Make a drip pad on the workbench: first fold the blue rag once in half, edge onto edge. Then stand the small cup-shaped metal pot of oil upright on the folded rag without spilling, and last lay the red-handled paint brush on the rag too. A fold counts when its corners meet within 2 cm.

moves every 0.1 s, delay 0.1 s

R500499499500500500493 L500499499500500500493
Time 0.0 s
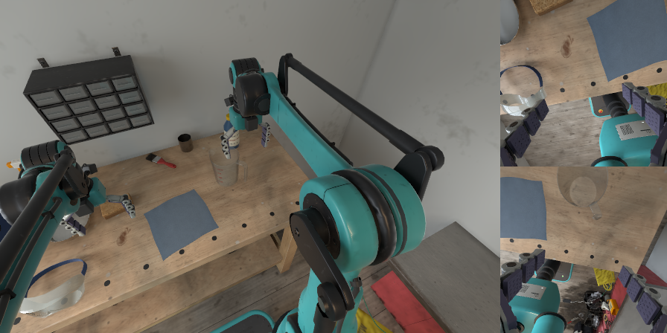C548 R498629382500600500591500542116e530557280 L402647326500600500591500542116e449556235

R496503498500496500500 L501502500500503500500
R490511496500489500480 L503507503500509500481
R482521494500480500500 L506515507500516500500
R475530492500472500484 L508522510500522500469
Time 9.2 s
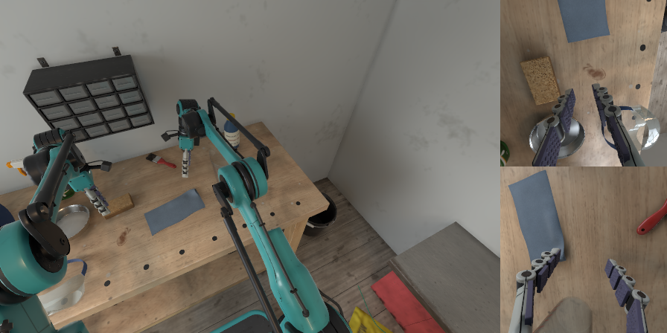C548 R435678409481595476492523597080e497605330 L375665352511599487556483419032e424578274

R489491536508533511500 L446462470509500507500
R491491536509533511514 L451465473508500506500
R491491535510533510500 L459471477507500506500
R492492535511532509507 L472480484
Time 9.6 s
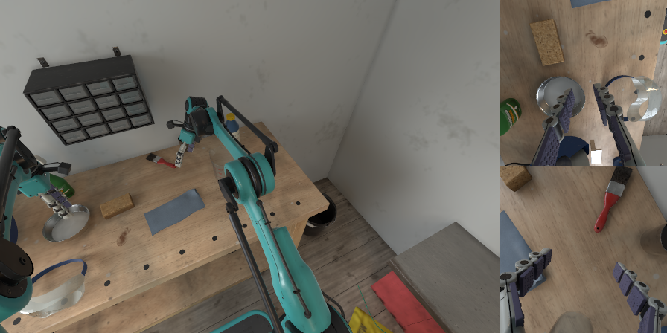C548 R431675422463593496527515595104e501601330 L356653342503600497557496418035e422572263

R493493535512532508500 L486488491502500503500
R495495534512532507500
R496497533513533507500
R497498532514533506500
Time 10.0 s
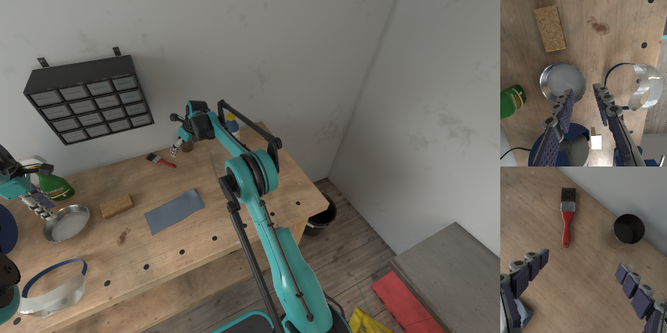C548 R428674434459588523561508579108e502596326 L351649339500600500557500418035e422570260

R498499531514532506500
R499499528514529505500 L501499500
R500500523512524503500
R500499515509517502500
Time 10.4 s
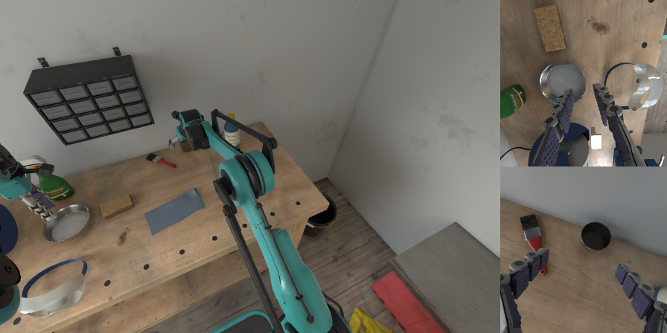C548 R427674444466581547583502556108e500594324 L351649339500600500557500418035e422570260

R500499507
R501498502
R502498500501501500500
hold
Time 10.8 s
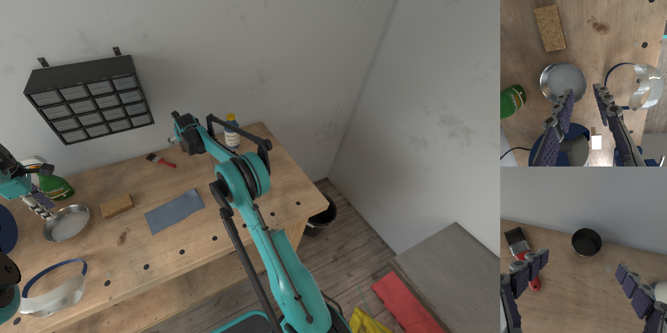C548 R427674448472577558590500543108e498595323 L351649339500600500557500418035e422570260

hold
L501498499
hold
R502499499 L502497498
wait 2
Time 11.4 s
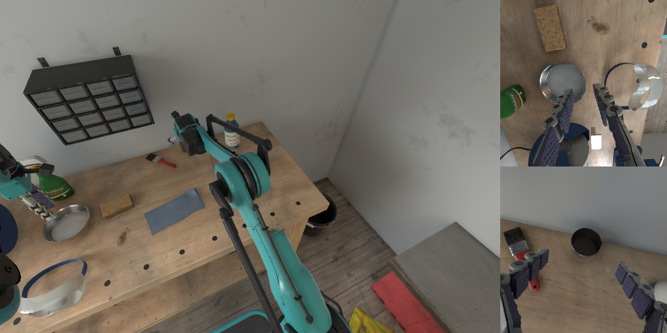C548 R427674448473576558591500543108e498595323 L351649339500600500557500418035e422570260

hold
hold
R497508507
R493518515
R490527523
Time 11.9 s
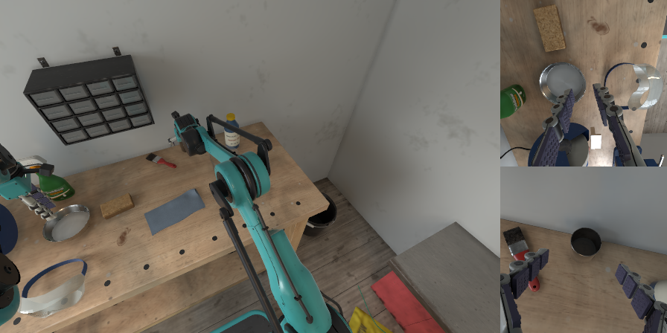C548 R427674448473576558591500543108e497596324 L351649339500600500557500418035e422570260

R489530525
R490529524
R491525520
R495516513
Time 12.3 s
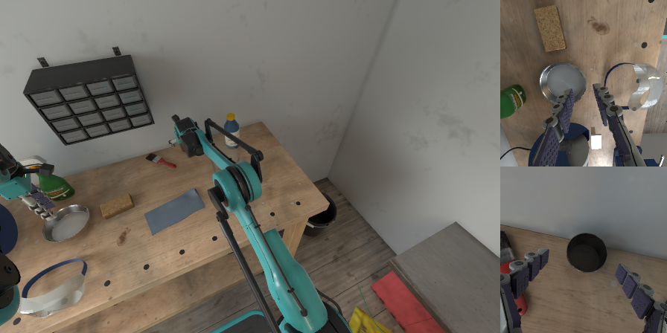C548 R423685457473577558591500542108e494611330 L351649339500600500557500418035e422570259

hold
hold
hold
hold
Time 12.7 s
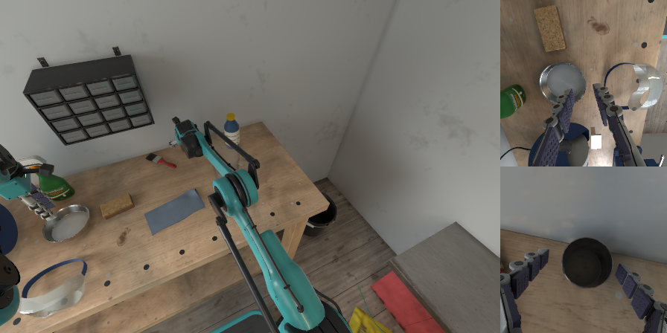C548 R421690460473577558591500543108e493619333 L351649339500600500557500418035e422570259

R501498500500500500460
R501498500500500500460
R501498499500500500460
R501498499500500500460
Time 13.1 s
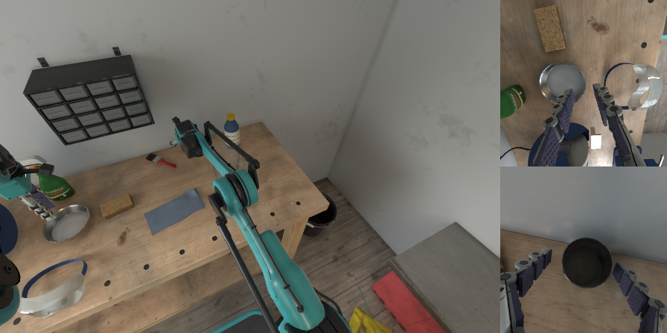C548 R421690460473577558591500543092e493619333 L351649339500600500557500418035e422570259

R501498499500500500481
hold
R501497499
R501490498
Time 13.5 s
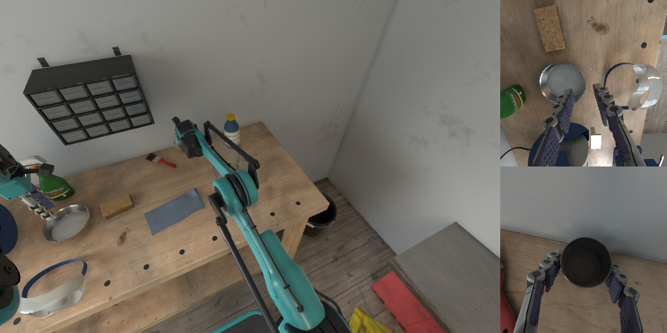C548 R421690460473577558591500543063e492620333 L351649339500600500557500418035e422570259

R502483494
R505480482
R508481468
R511483454
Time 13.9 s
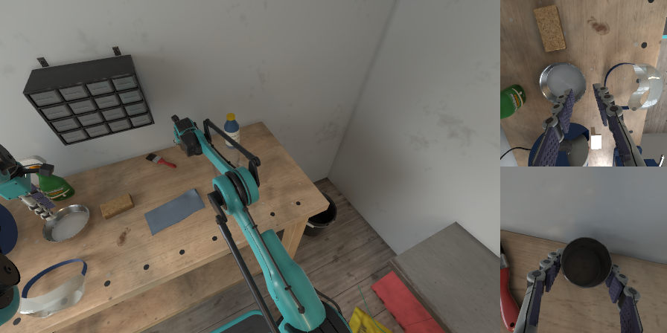C548 R422686458473577558590500543062e493614331 L351649339500600500557500418035e422570259

R513485446
R514488441
R515490439
R515491439
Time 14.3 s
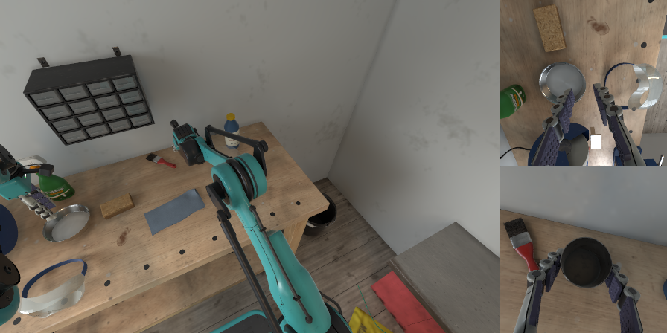C548 R425681441473576559590500543062e496593321 L351649339500600500557500418035e422570260

R515492439
R515493439
R516494440
R516496439
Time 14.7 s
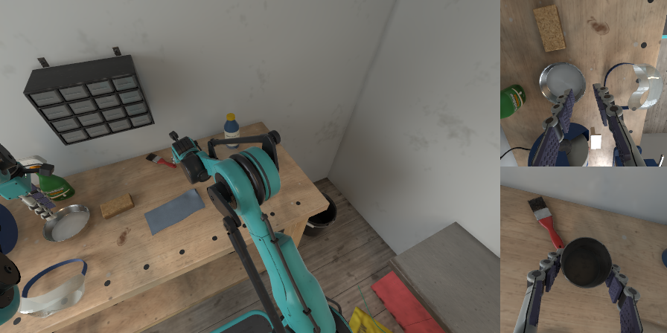C548 R431679420473576559591500543062e501579309 L351649339500600500557500418035e422570260

R517499439
R517502440
R516504441
R516508442
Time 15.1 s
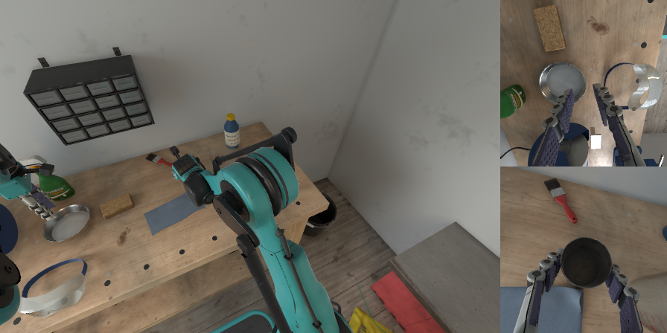C548 R436679399473576559591500542062e505570298 L351649339500600500557500418035e422570260

R516511445
R513515456
R510517470
R505518484
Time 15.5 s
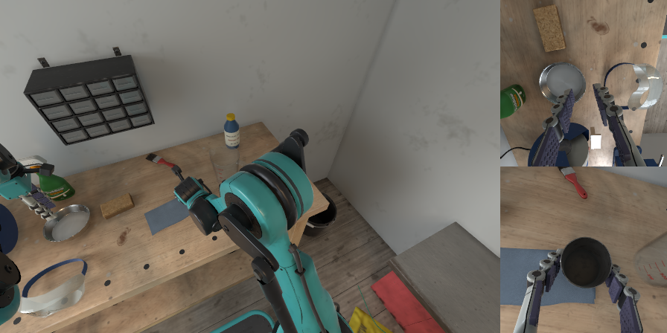C548 R441683380473576559591500543062e507565291 L351649339500600500557500418035e422570260

R503517493
R501511498
R501504499
hold
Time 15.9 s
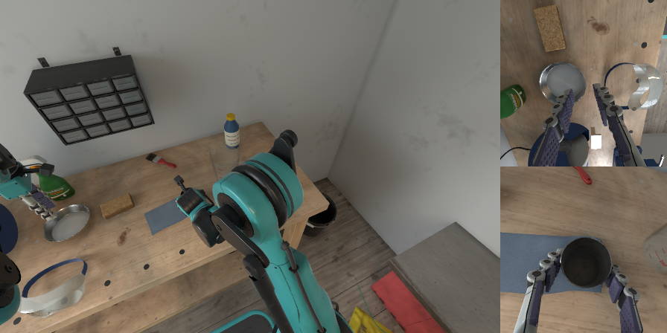C548 R442689376473576558591500543062e504567293 L351649339500600500557500418035e422570260

hold
hold
R501499500500500500525
hold
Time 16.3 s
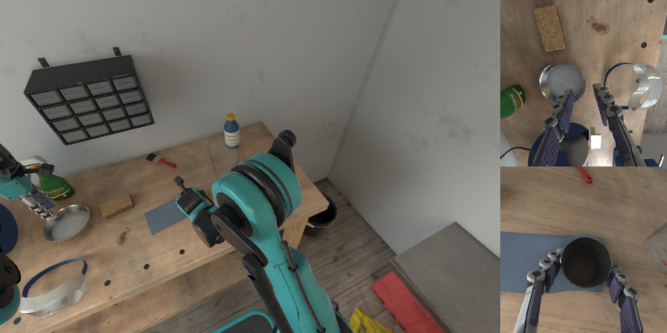C548 R442689376473577558591500543062e504567293 L351649339500600500557500418035e422570260

hold
hold
R501496499
R503483496
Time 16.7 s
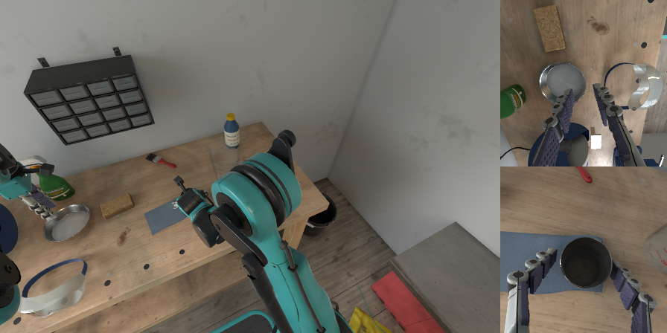C548 R442689376473577558590499543088e504568293 L351649339500600500557500418035e422570260

R504469493500500501497
R505458492500499500500
R502457497500497500486
R491467516499492499500
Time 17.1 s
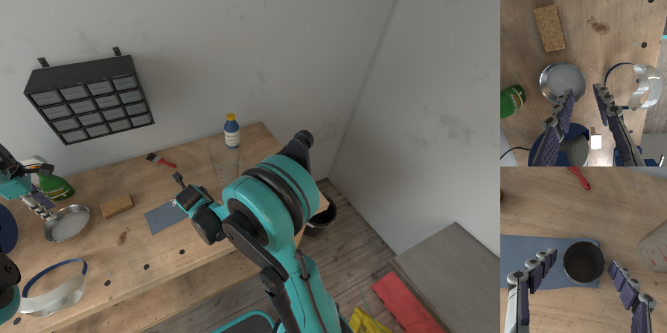C548 R443681375473577558590500543087e510563287 L351649339500600500557500418035e422570260

R479479537498487498491
R469494553497483498500
R464505559497481498493
R462512559497480498500
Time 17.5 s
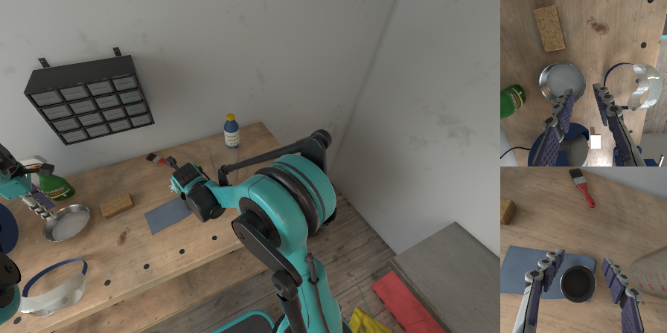C548 R437673385468579552584499554066e511563289 L351649340500600500557500418035e422570261

R462515559497479497497
R462516559497479497500
R461516559497479497500
R462517559497480497500
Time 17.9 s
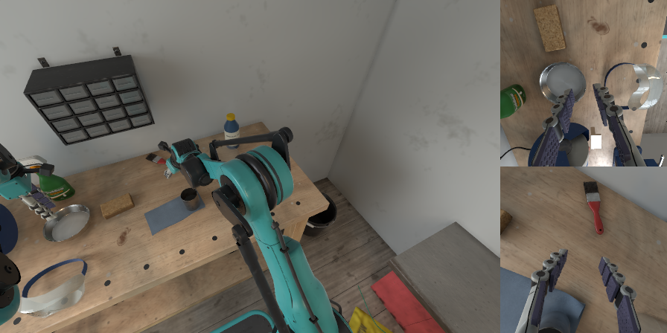C548 R423678405460583539568499573056e503576307 L351649339500600500557500418035e422570260

R462519556498480497500
R468520547498483498500
R475520534498486498500
R486513518
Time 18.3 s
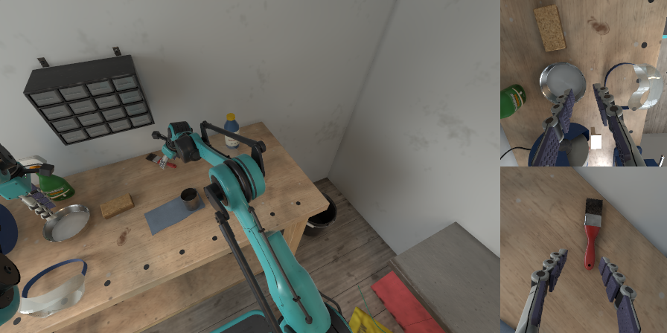C548 R410685425456586525549500587056e494599324 L351649339500600500557500418035e422570259

R494506507500496500500
hold
hold
hold
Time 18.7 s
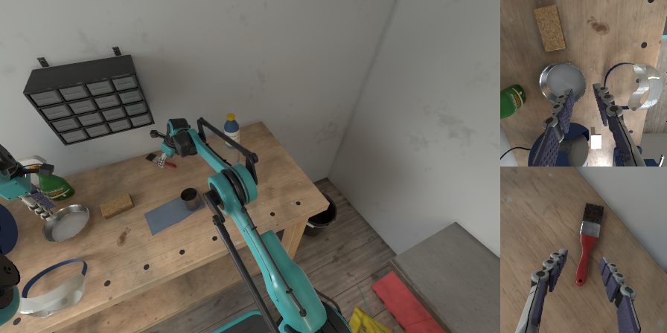C548 R406689430455587521542500591056e492610329 L351649339500600500557500418035e422570259

R501504501
R500509502
R500512502
R500512502
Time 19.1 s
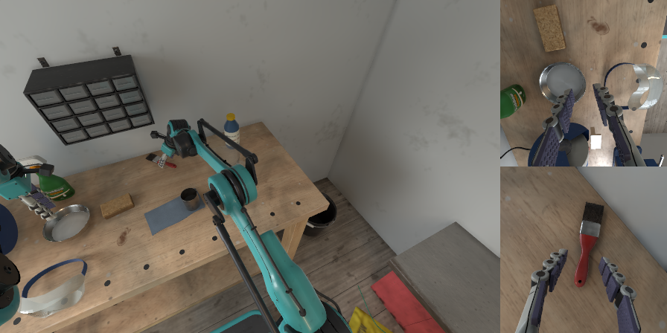C548 R406690430455587521542500591056e491611329 L351649339500600500557500418035e422570260

R500508501
hold
hold
R501498499500500500460
